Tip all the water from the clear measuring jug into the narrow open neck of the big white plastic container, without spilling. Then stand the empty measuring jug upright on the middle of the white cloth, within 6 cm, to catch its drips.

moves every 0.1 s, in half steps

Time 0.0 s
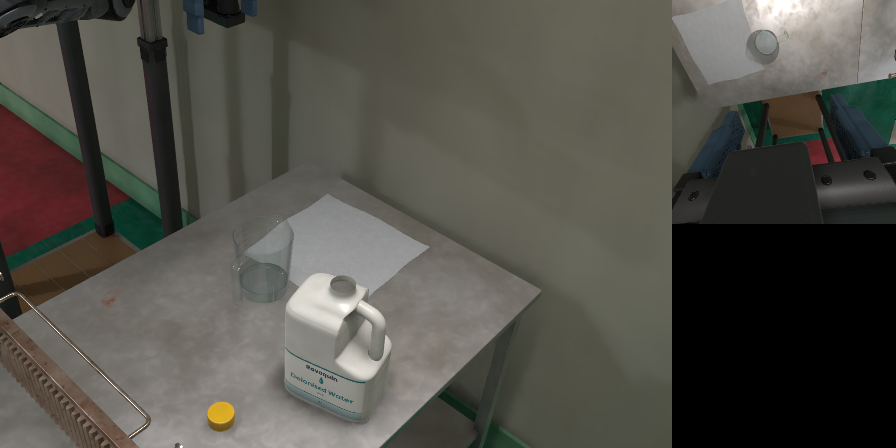C537 R464608512499600500433499426094e389591487

R498498502500500500460
R498506502500502500460e492494503
R498518500500506500460e477486507
R498534498502510502500e467476512
R498552496502514504500e465478512
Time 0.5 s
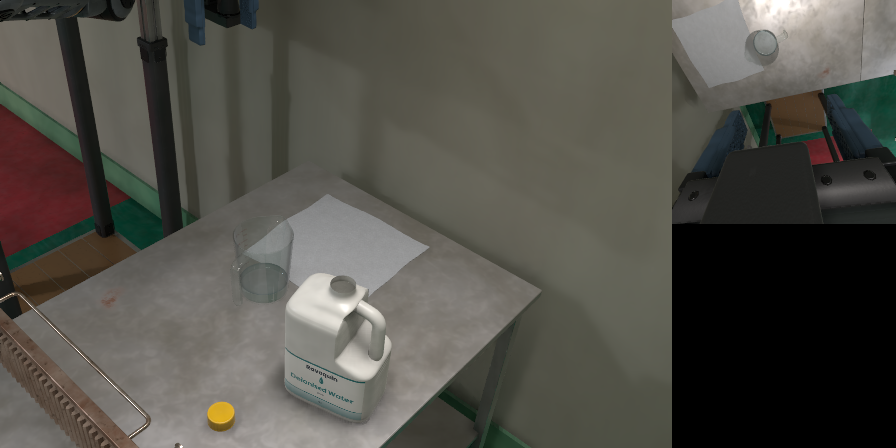C537 R464614512498600501429499430083e385588489

R497570492504518504462e472502503
R497584490504522502500
R497596488506526503500
R495600489506530503500
R495602489506532503500
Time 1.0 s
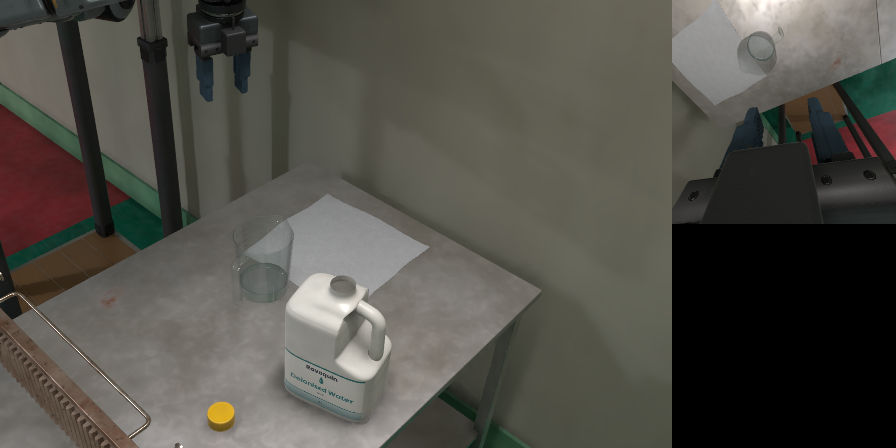C537 R463639508495600506414499448050e380596487

R497602488506532503500e485554490
R496602486508532503500e485556492
R496602486508534503500e487558493
R497602488508536501500e487564495
R499602488508536501500e481568496
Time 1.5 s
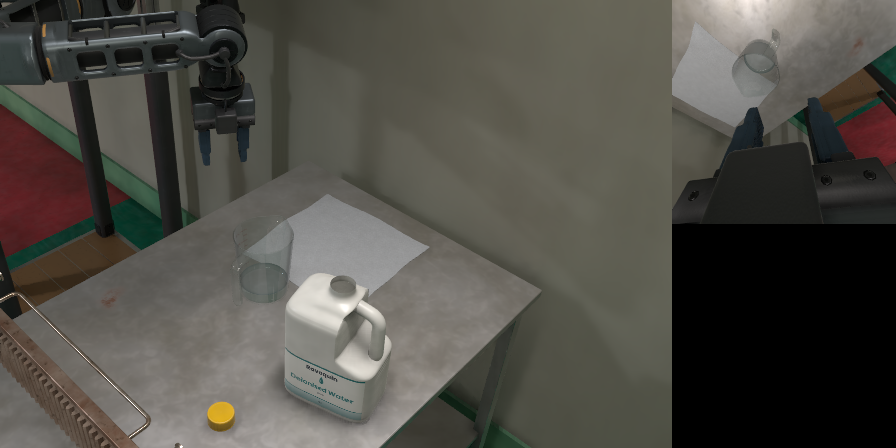C537 R463668505496599516403499477050e376611485

R497598488510536501500e486564500
R499596488510536501500
R499594488508536499500e483588506
R499590490508536499500e481590510
R501588492510536499500e481574512
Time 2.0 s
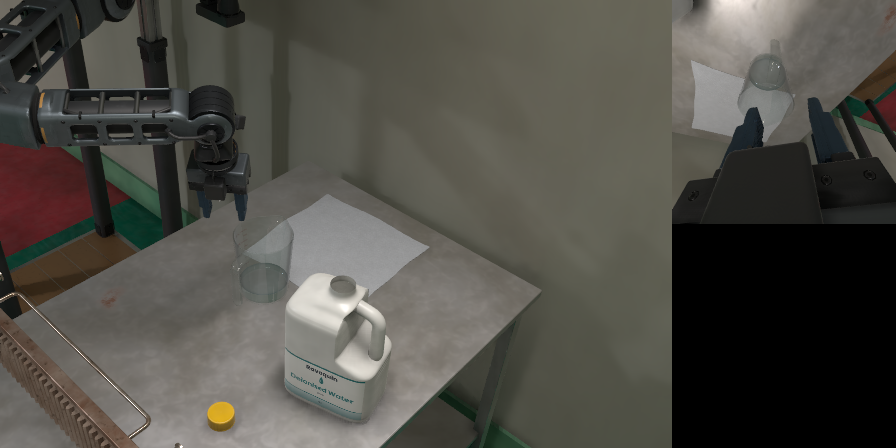C537 R462694502502597525401499510050e371632486

R501586494508536497500e482562514
R501580494508536497500
R502572498508534497500
R504564498508530497500
R504550502505526495500
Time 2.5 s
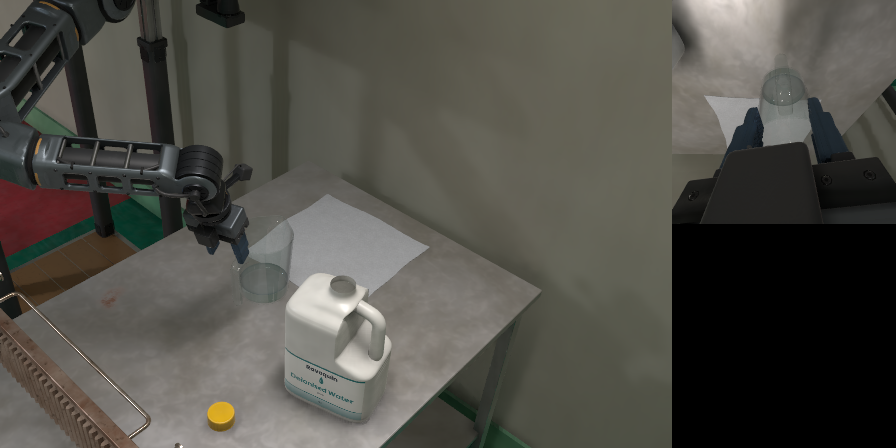C537 R463715500513594530408500540050e367648490

R502540502504518498500
R500532504
R500520504500502500500e502508502
R500506504
hold
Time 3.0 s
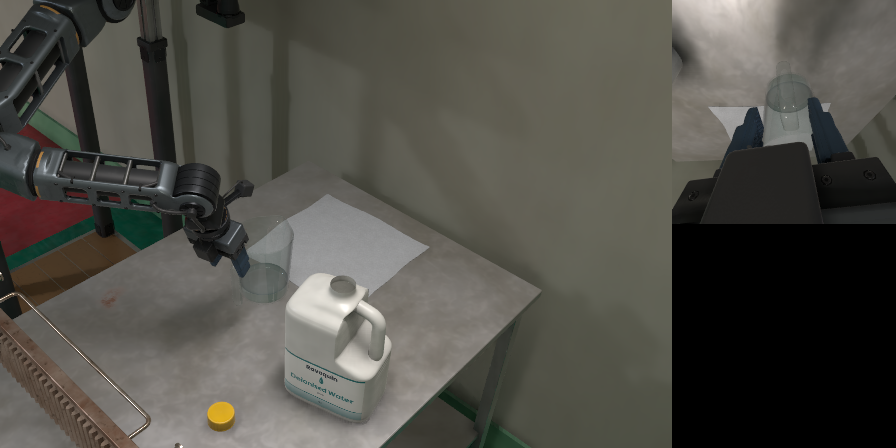C537 R464721501515594531411500545050e366653492

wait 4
R498494502
hold
hold
hold
R501502512500502500500
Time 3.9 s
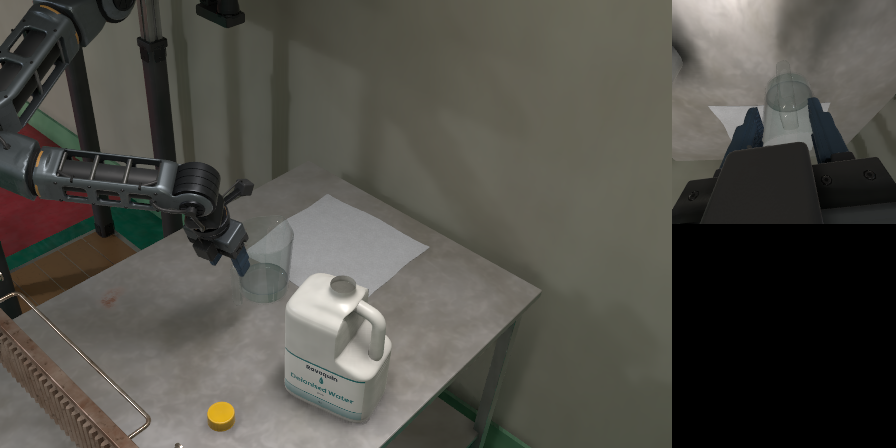C537 R464721501515594531411500545050e366653492

R505512522500504498500
R507530525
R509546523
R511554521
R511552521e517526506
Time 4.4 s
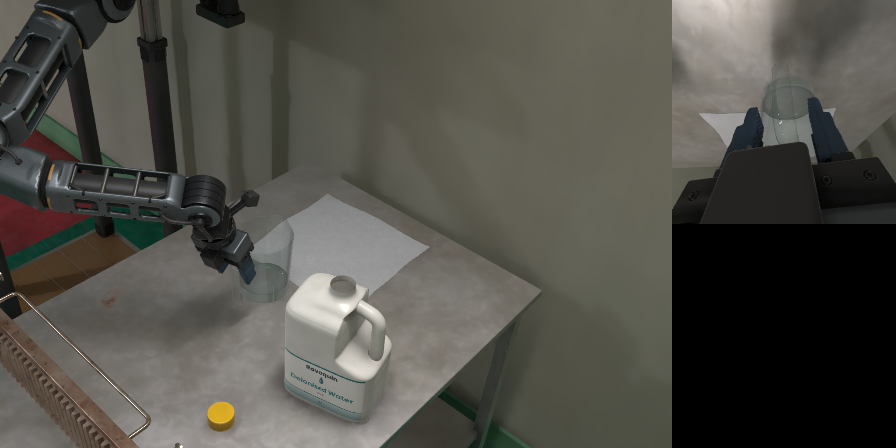C537 R466732507516594531411500546050e367660494

R508546517
R506540515
R506530513
R505524511
R503518508
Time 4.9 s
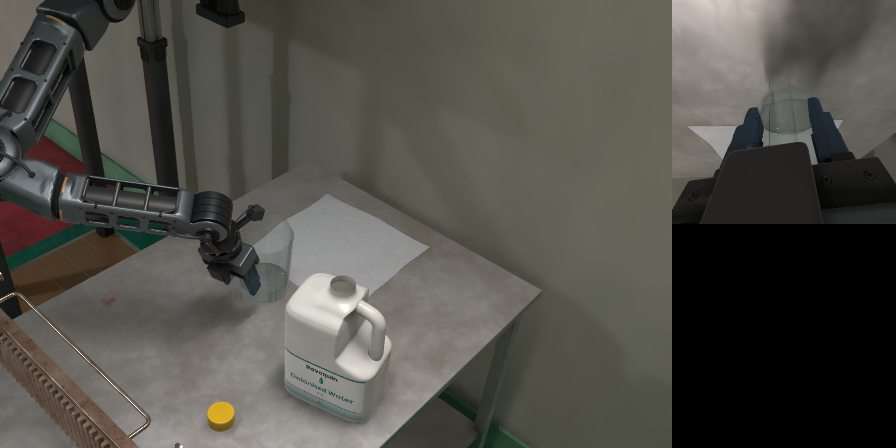C537 R468741510516594531411500546050e370666496

R501510506
R500502502
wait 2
R498496502500500500460
R498498502500500500460
R500498502498500500460
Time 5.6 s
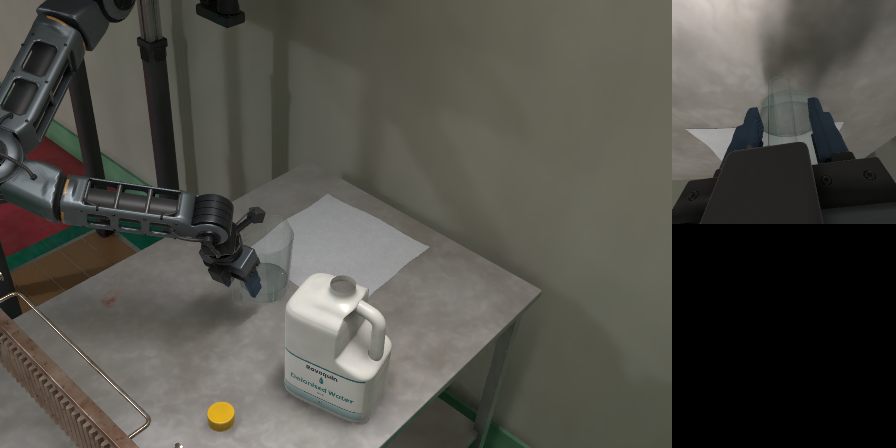C537 R468743510516594531411500546050e370667496

hold
R500496502500500500460
R498496500500500500467
hold
R498496500500500500500
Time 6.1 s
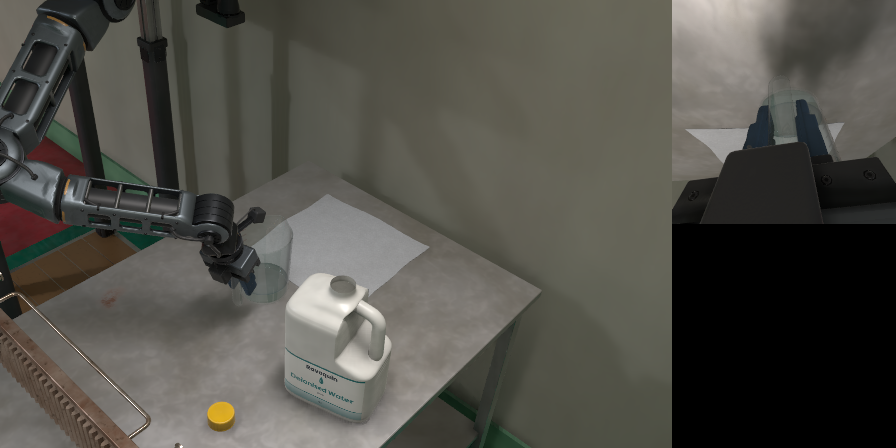C537 R468743510516594530411500546026e371667496

hold
R500490502
R500482502
R500470502
R500460500
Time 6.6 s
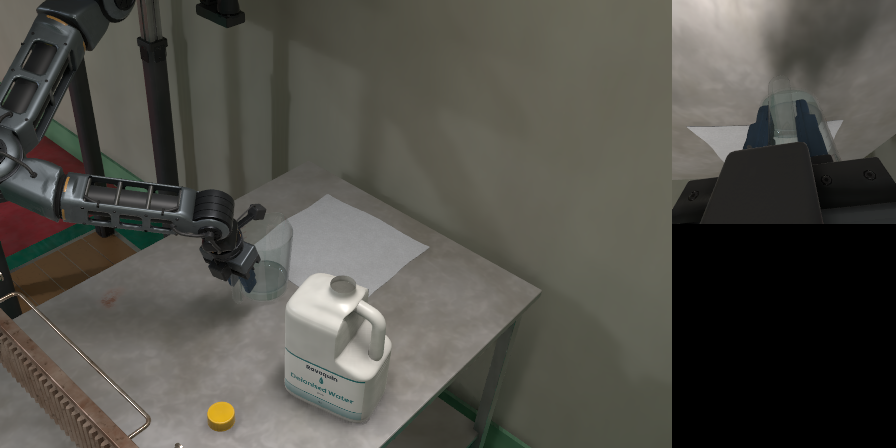C537 R468740510516594530411500546026e370665496

R500446498e497472488
R500436498e496466486
R502428496e498462484
R503418494500500500500
R504410485498502502500
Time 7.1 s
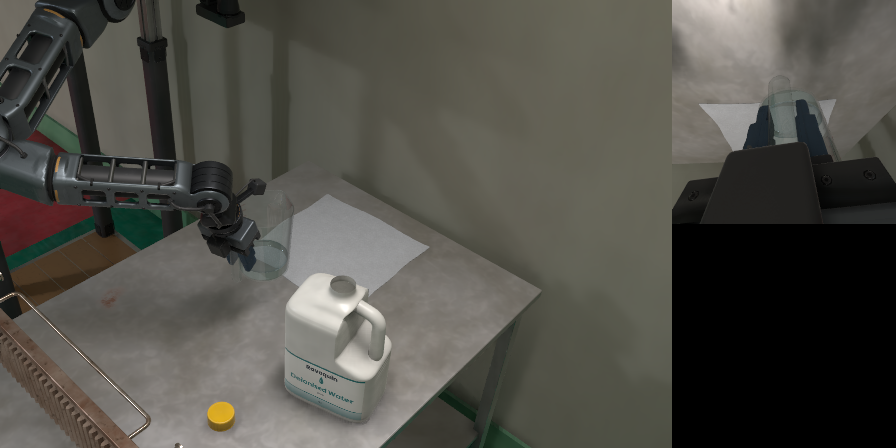C537 R468724509516594529411500547026e370656492

R508402479496502502500
R511398471496502502500e512438478
R512398466494502503500e514432478
R513406458494502503500e522438481
R515418458494502503500e524448485
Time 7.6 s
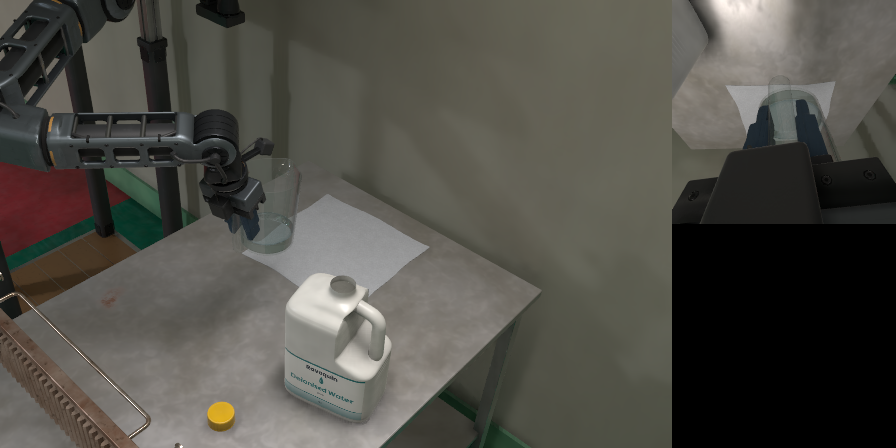C537 R471699500513596524412500548026e373640486

R517430458494502503500e523452487
R513442460494502503500e521456489
R514452464496502500500
R511462471496502500500
R508472479
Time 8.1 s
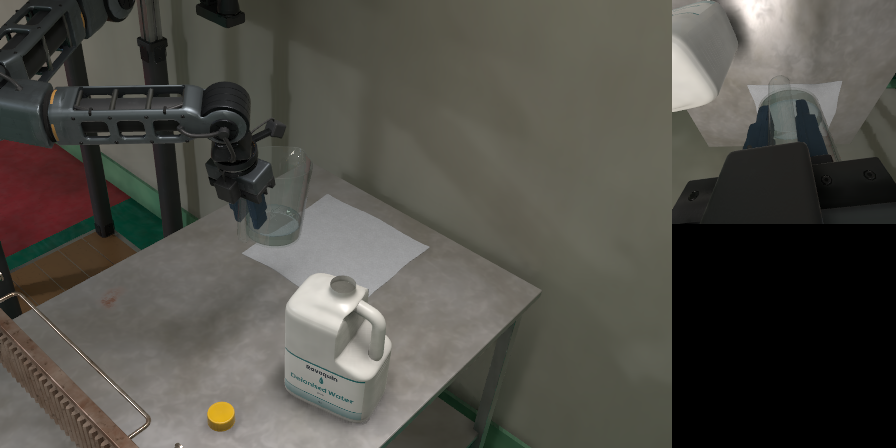C537 R475685490511598519413500550026e379630484

R505478487
R501486494500500500500
hold
R500496502
hold
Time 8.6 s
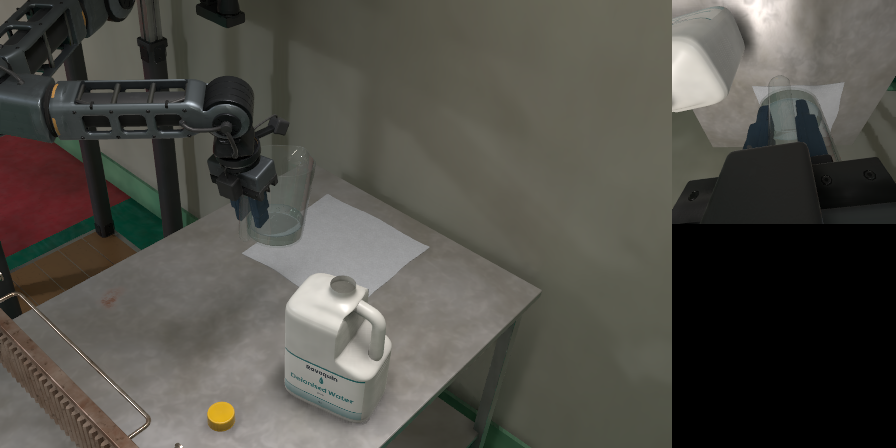C537 R476683487510598517413500550026e380628484

hold
hold
R499486494500500500500
R500476486498500502500
R503466475495502505500
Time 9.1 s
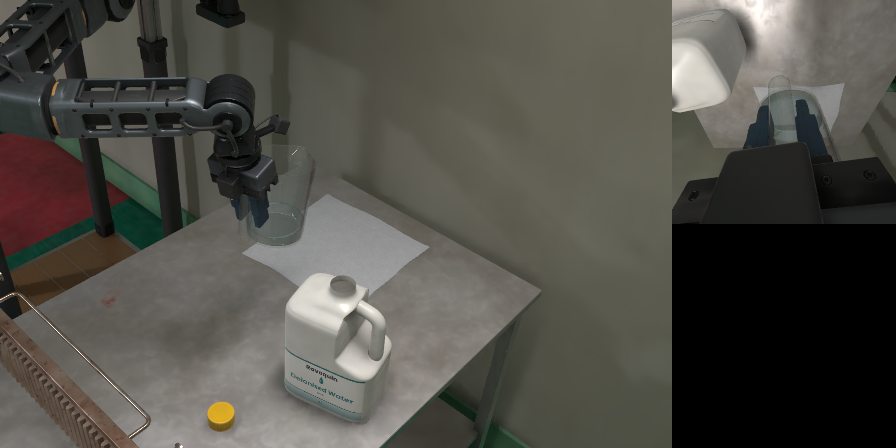C537 R476681486509598517413500550026e381626483

R504458467491502505500
R507450455485500508500
R508444445481500510500
R510440434478502515500e546434499
R514438428474502515500e553430502
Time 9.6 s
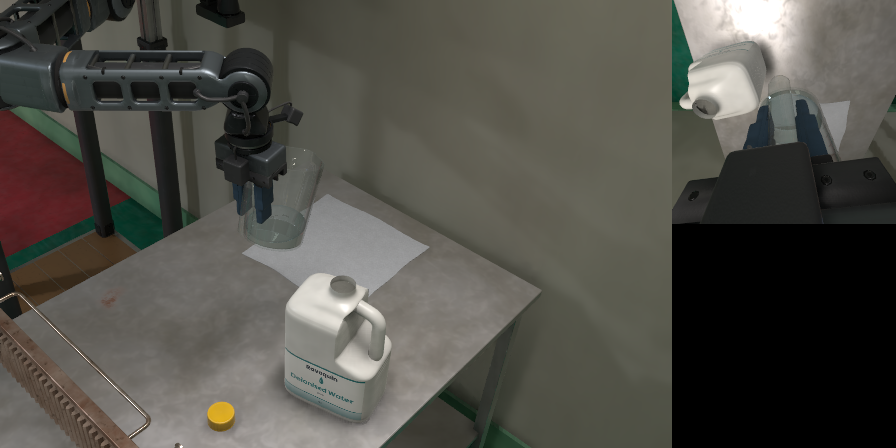C537 R478669472500600501414499551026e389614483

R517444425470502518500e559438505
R518452427470500518500e561450507
R520460431472500517500e561458509
R519470437474502515500
R519482441474502515500
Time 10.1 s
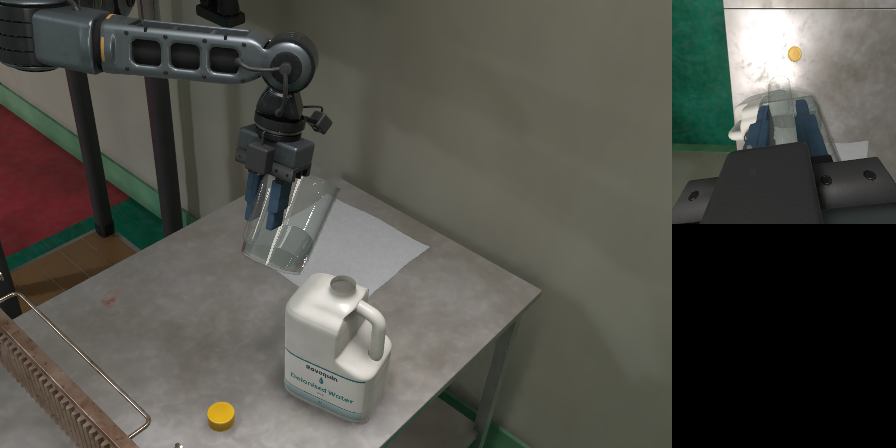C537 R484658452484595475415499552026e404601485

R520490445476500515500
R520498451479500513500
R521504453481500512500
R519510455481500510500e551508506
R517514460483500510500e547506509
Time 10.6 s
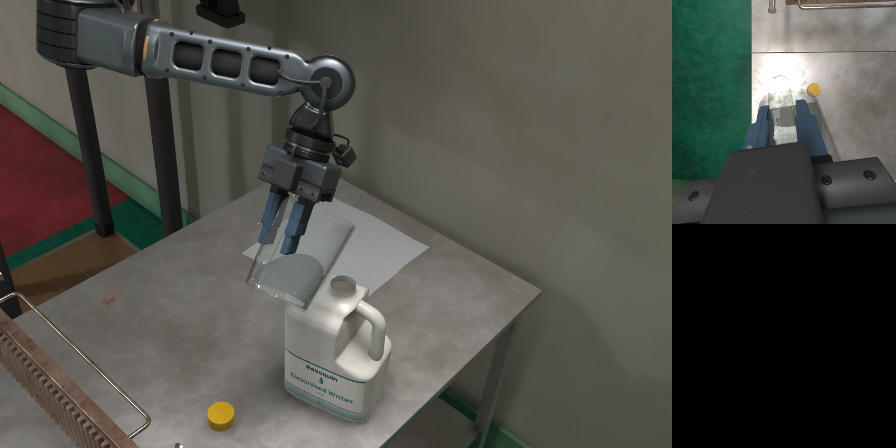C537 R489659439472586457415499553026e418601487

R514518466487500508500
R515520472491500505500
R511516477493500505500
R506514483495500505500
R505508489496500502500
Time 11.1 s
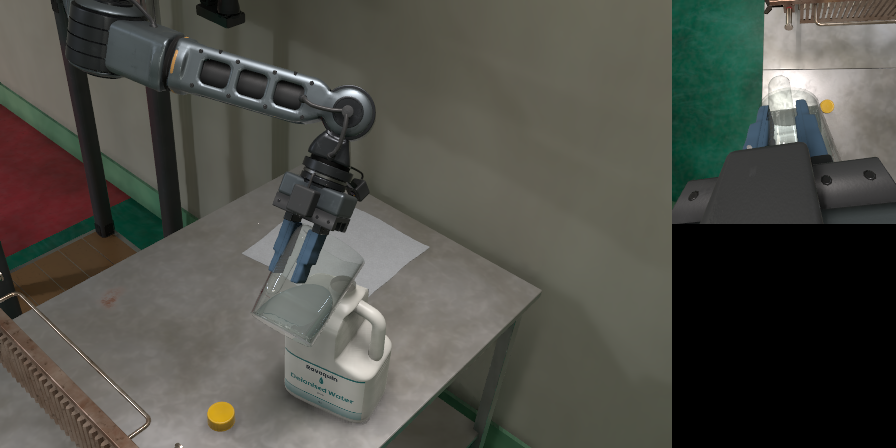C537 R493664431467580449415499553026e427604489

R501504494
R502500498
hold
R500496502498500500500
R498494502
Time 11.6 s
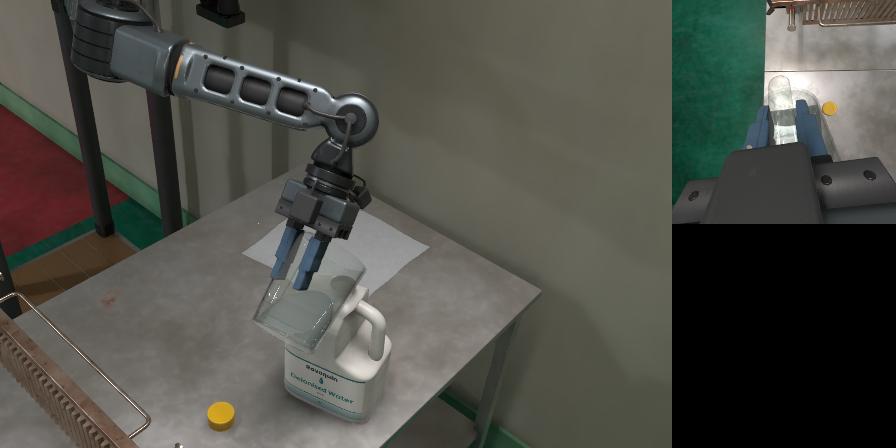C537 R493665430467579448415499553026e428606489

hold
hold
hold
hold
hold
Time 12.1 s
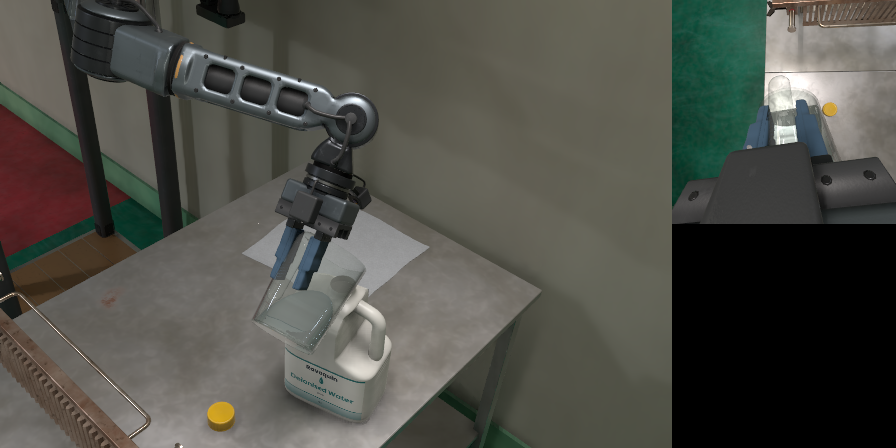C537 R493665430467579448415499553026e428606489

hold
hold
hold
R500498504498500500500
R500500504496500502500
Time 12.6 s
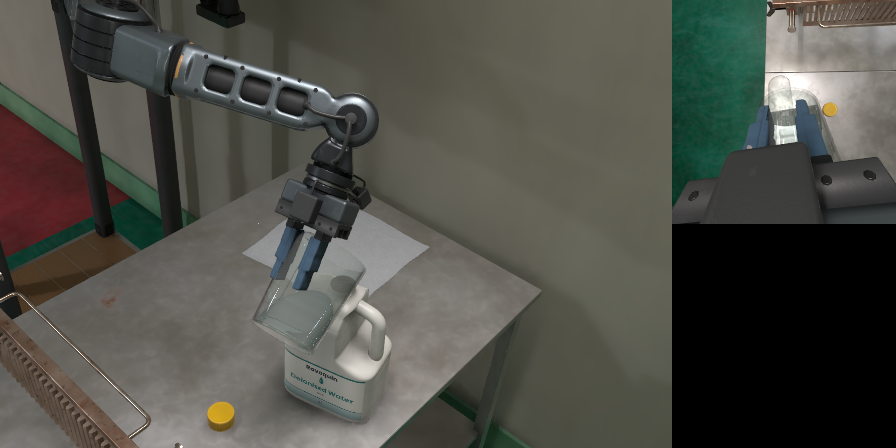C537 R493665430466578447415500553026e428606489

R500500504496500502500
R500498504496500502500
R500496504496500502500
R500496504494500503500
R500496504494500503500
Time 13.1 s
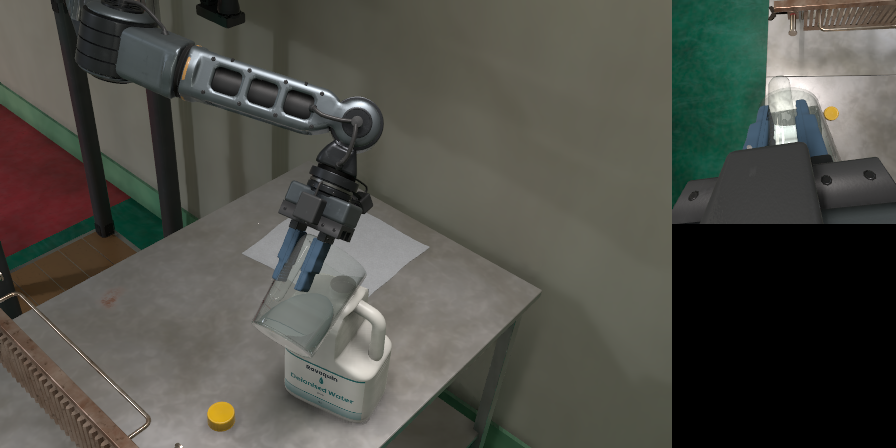C537 R494666430464575444415500553026e430606489

R500496504496500504500
R500496504498500502500
R500500504
R498502504
R498502502
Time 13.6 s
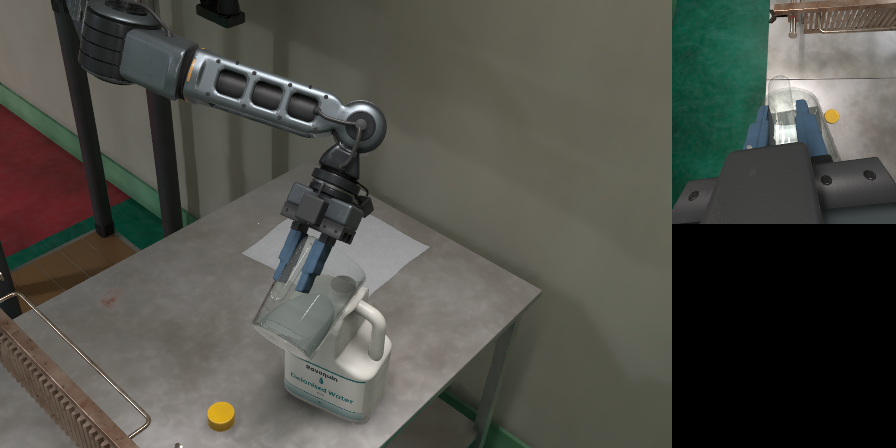C537 R494667431463573443415499553026e430607489

R498494502
hold
hold
hold
hold
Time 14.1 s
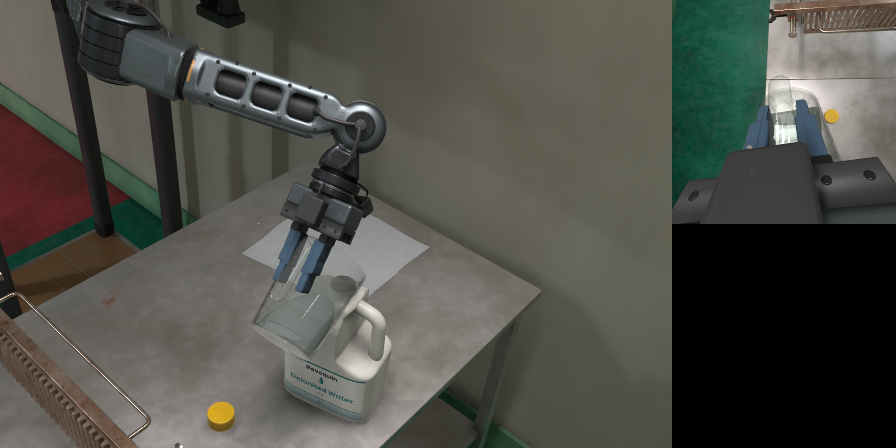C537 R494667431463573443415499553026e430607489

hold
hold
hold
R500492502498500500500
R500488504496500502500
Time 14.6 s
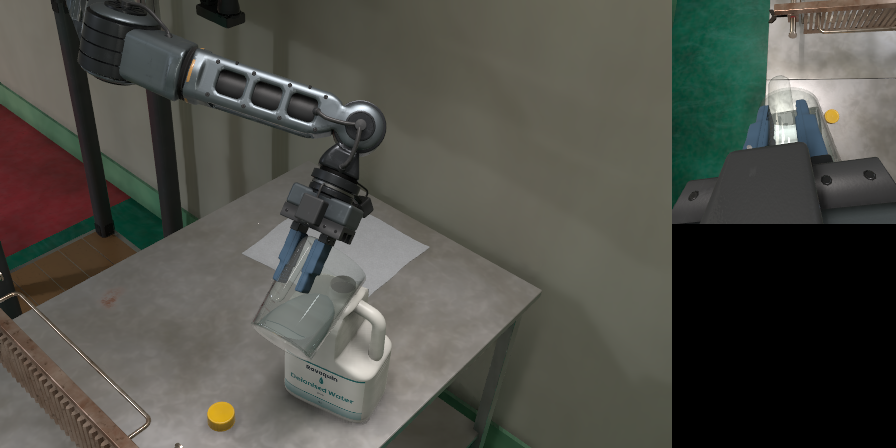C537 R494667431463573442415499553026e430607489

R503486506495500505500
R503484506493500505500
R503484508492500503500
R501484508494500503500
R501486506495500505500
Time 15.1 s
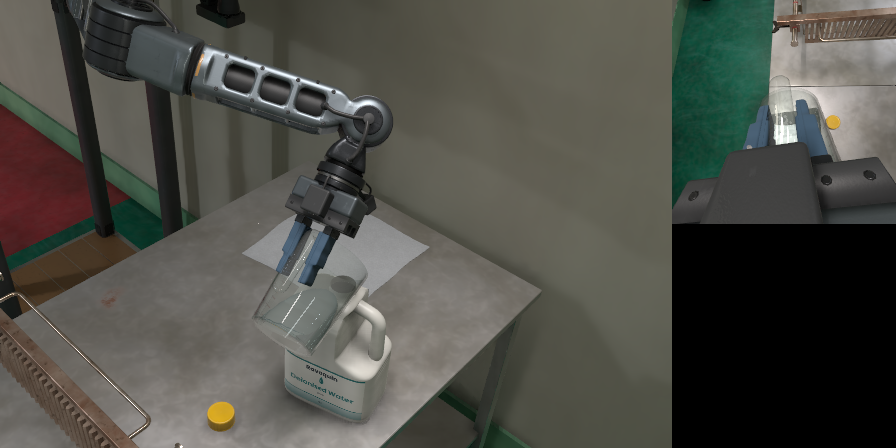C537 R495664432461568438415500553026e432606490

R500490504
R500492504
R500490504498500500500
R500490504496500502500
R498492504496500502500
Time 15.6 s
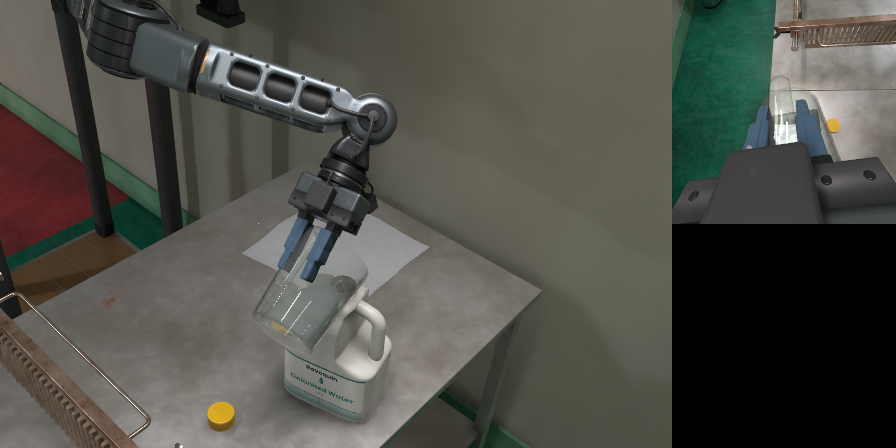C537 R495663432459565436415499553026e434605491

R498492504
R498492502498500500500
R500492502496500502500
R500492504
R500490504498500500500
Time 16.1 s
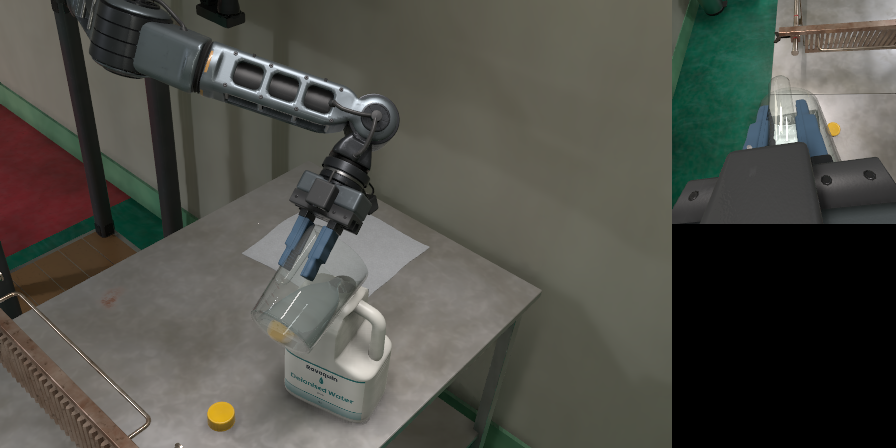C537 R496662433458563435415499553026e434605491

R498490504496500500500
R500492504496500502500
R500492504
R500492504498500502500
R498492504496500502500
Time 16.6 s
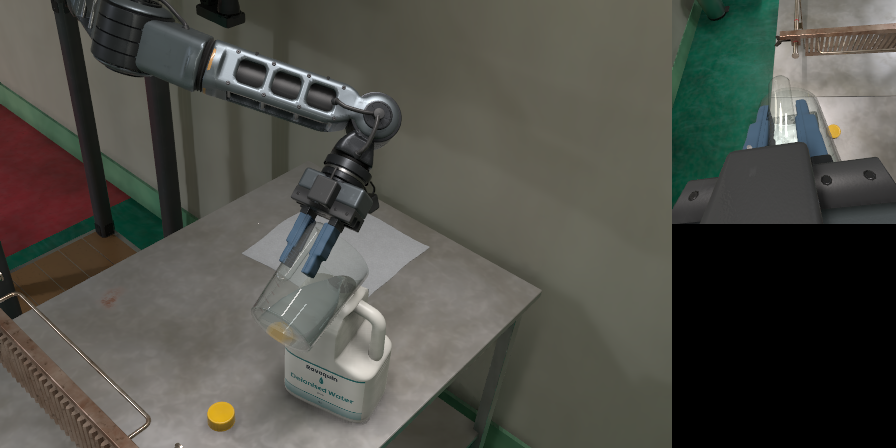C537 R496661433457561433415499553026e435605492

R501492506
R501490506498500500500
R501490506496500500500
R500492504496500502500
R500492504496500502500
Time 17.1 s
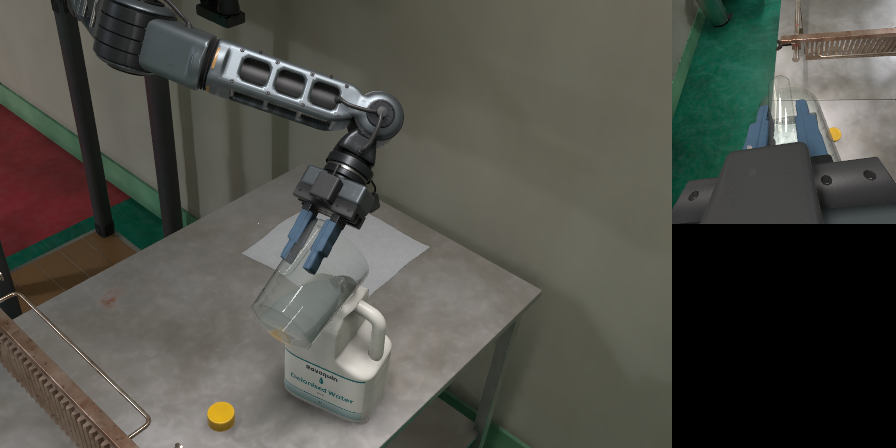C537 R496660434456558431415499553026e436604492

R501492506
R501492506498500502500
R501492506496500502500
R501492506
R500492504496500502500
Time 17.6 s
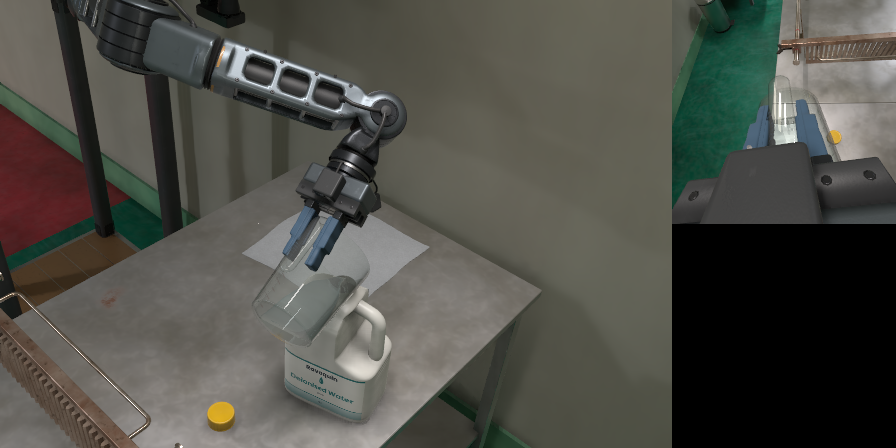C537 R497659435456556430415499553026e437604492

R500492504
R501492506496500502500
R501490506
R501492506496500502500
R500492504
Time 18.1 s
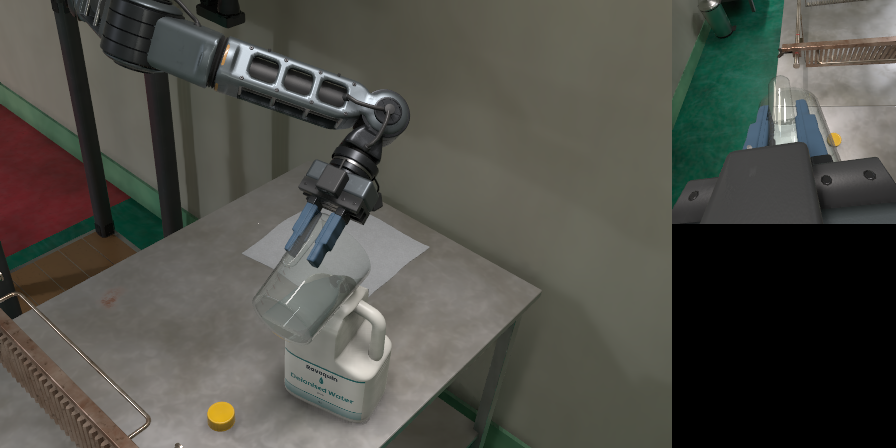C537 R497658436454553428415499553026e438604493

R500492504496500502500e507494505
R501492506e509494505
R503492508496500502500
R501492506496500502500
R501490506496500502500
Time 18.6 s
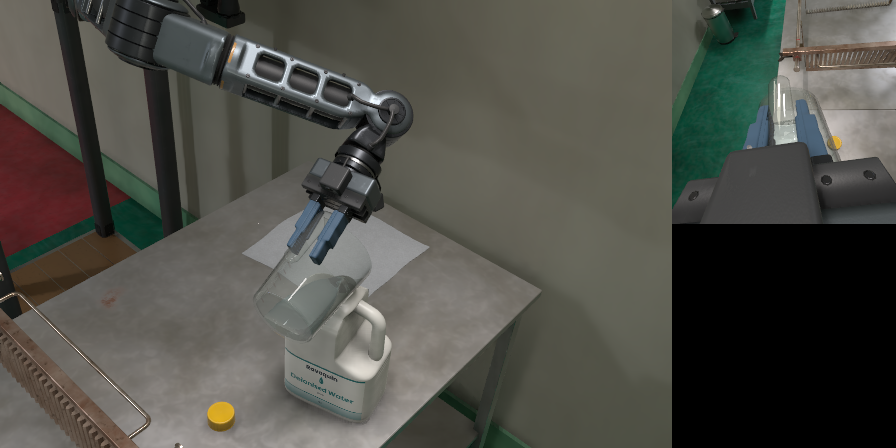C537 R498657436453550427415499553026e440603494

R501490506496500502500
R503490506496500502500
R503492506496500502500
R501492506496500500500
R501492508494500503500
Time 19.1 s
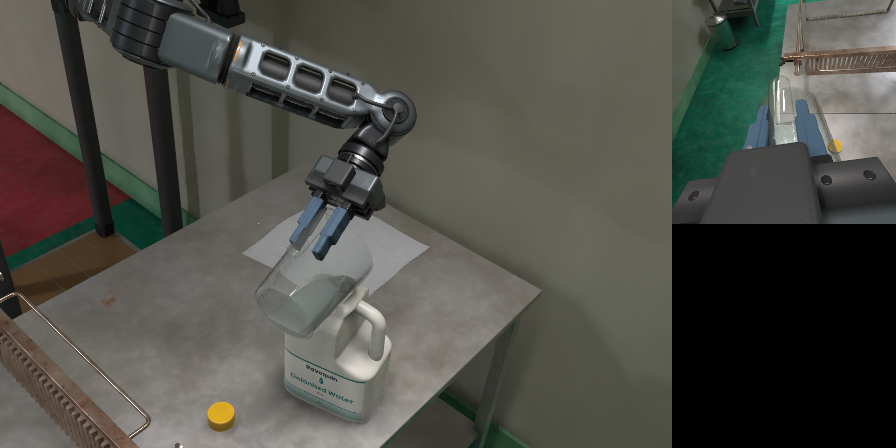C537 R499656438452546425415499553026e441603495

R501490506
R503490508496500502500
R501490506494500503500
R503492508494500503500
R501492508496500502500
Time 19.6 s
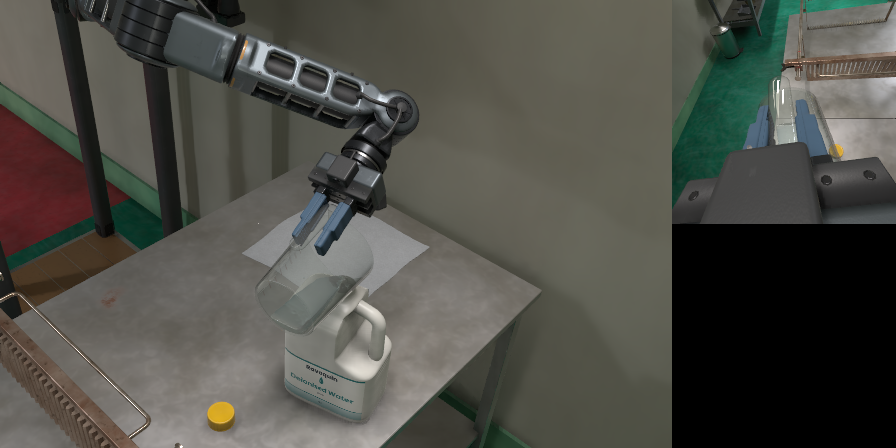C537 R500655439451542423415499553026e443603496

R501490508496500502500
R501490508494500503500
R503490508495500505500
R503490508495500505500
R505490509493500505500
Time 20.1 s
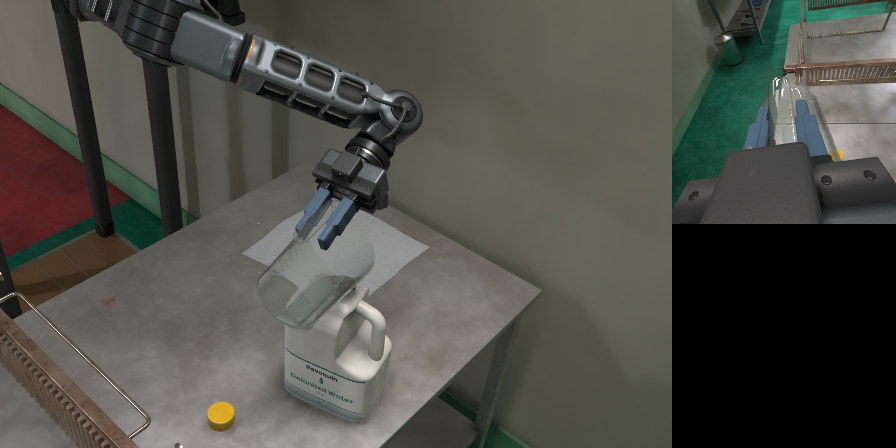C537 R501653441450537421415499553026e445603497

R503490510492500503500
R503490512492500503500
R503490510495500505500
R505490511495500505500
R505490511493500505500
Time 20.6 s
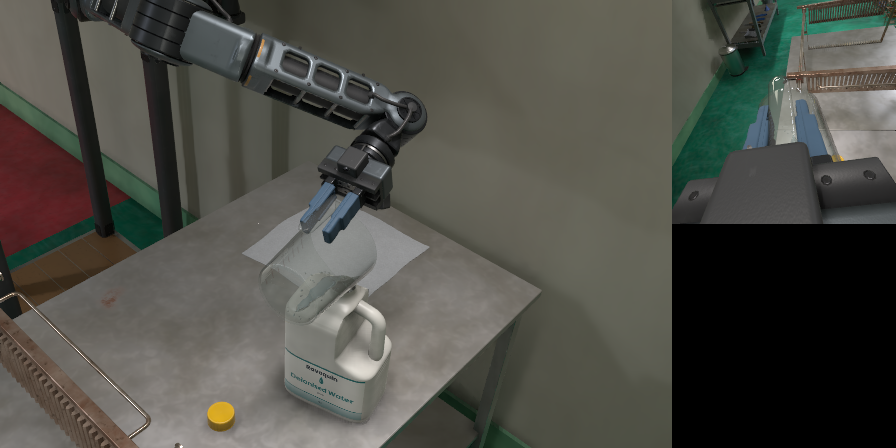C537 R502652443449530419415499553026e448603498

R505490511492500503500e515496510
R503492510492500503500
R503492510495500505500
R503494512495500505500
R503492512495502505500
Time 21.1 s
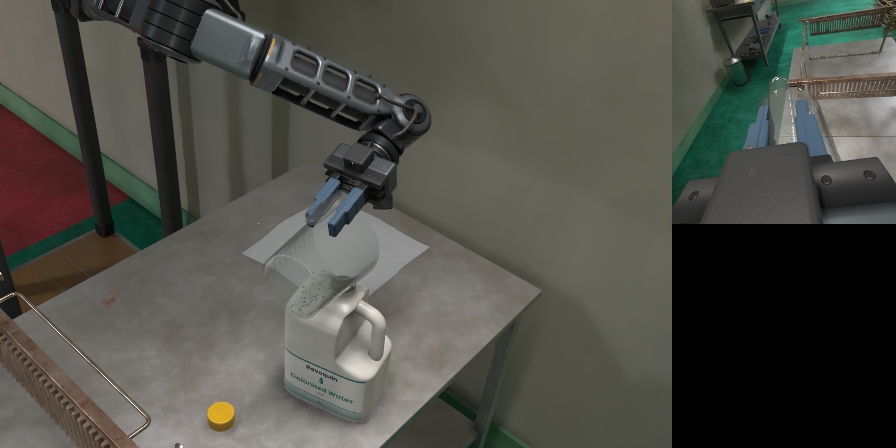C537 R504651445448523418415499553026e451603500

R503492510493500505500
R505492509493500505500
R505490511492500503500
R503490510494500503500
hold
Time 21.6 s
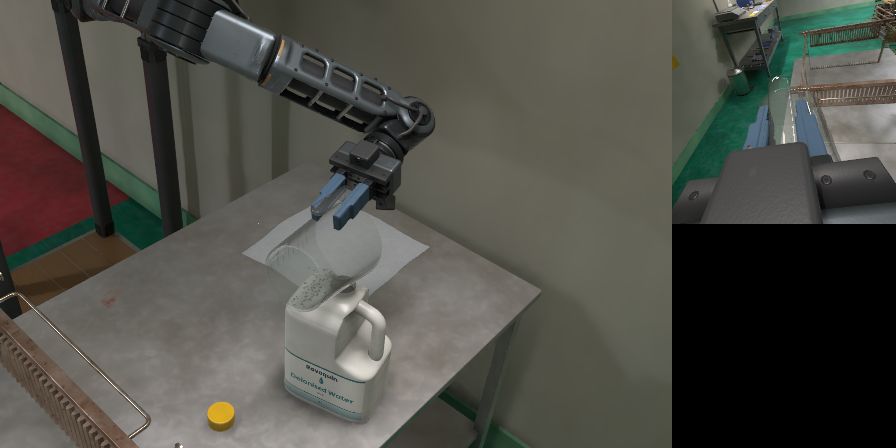C537 R505649448447516417416499554026e454604502

R498496502
hold
hold
R495484507506500497500e496482500
R491474513511500493500
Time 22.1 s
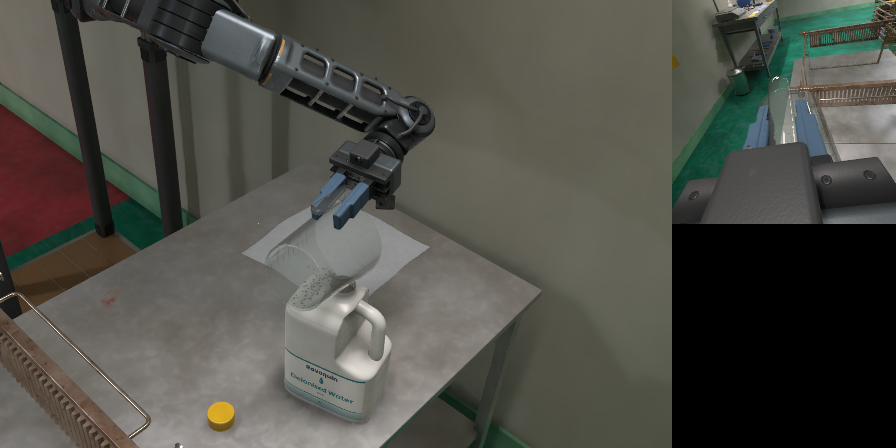C537 R505649448447518417416499553026e453602502

R488466520515500488500
R487470526519500488500
R484476536526500483500e467458492
R483486546530500480500e463450496
R484498552532500480500e461462493
